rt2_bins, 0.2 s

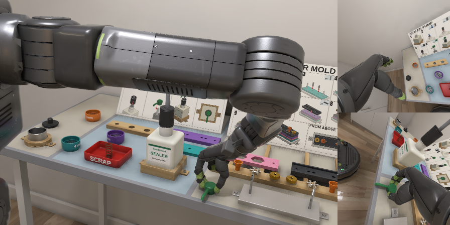R 248 -531 23, 0 0 -100, 64 77 0, 23, tips 15 26 124, 24 64 125, 7 65 125, -10 40 61, -21 40 55. L 497 -81 472, 0 0 -100, -100 0 0, 96, tips 15 12 123, 21 -106 124, 4 -106 125, -13 -107 122, -28 -104 102. Camera -523 -413 516, 93 0 -36, 2 -100 5

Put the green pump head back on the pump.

0 128 128 128 128 128 128 234 128 128 128 128 128 128 128 128 128 128 128 127 128 128 127 128 128 128 128 128 128 0 128 128 128 128 128 128 128 128 128 128 128 128 128 128 128
